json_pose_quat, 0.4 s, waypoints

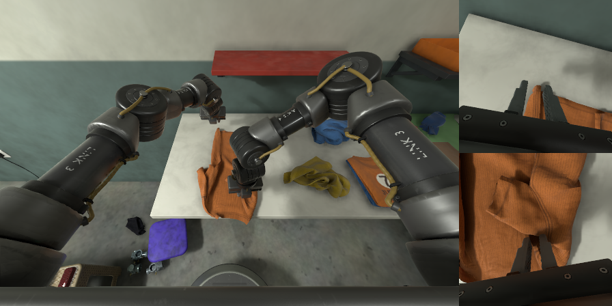R 427 -50 820, 15 1 -99, 10 -99 0, 15. L 795 72 884, 57 0 -82, 1 -100 0, 28. Base. Head 0 49. Camera 128 0 1392, 66 0 -75, 0 -100 0
{"right": {"position": [0.427, -0.050, 0.820], "rotation": [0.002, -0.996, -0.052, -0.073], "gripper": 0.015}, "left": {"position": [0.795, 0.072, 0.884], "rotation": [0.000, -0.955, -0.004, -0.296], "gripper": 0.028}, "base": [0.000, 0.000, 0.000], "head": [-0.002, 0.850]}

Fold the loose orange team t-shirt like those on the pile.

{"right": {"position": [0.428, -0.056, 0.819], "rotation": [0.003, -0.996, -0.052, -0.073], "gripper": 0.008}, "left": {"position": [0.795, 0.072, 0.883]}}
